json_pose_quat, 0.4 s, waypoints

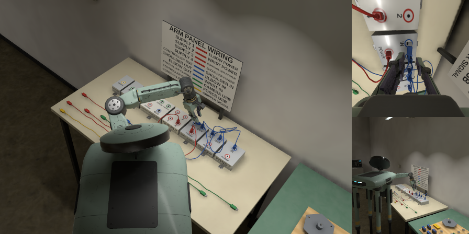R 644 -312 130, 2 -31 -95, 72 -65 23, 28. Base. Camera -662 -54 1586, 66 -7 -74, -5 -100 6
{"arm": {"position": [0.644, -0.312, 0.130], "rotation": [0.151, 0.907, 0.391, -0.052], "gripper": 0.028}, "base": [0.000, 0.000, 0.000]}

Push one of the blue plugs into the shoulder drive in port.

{"arm": {"position": [0.628, -0.319, 0.124], "rotation": [0.123, 0.904, 0.385, 0.136]}}
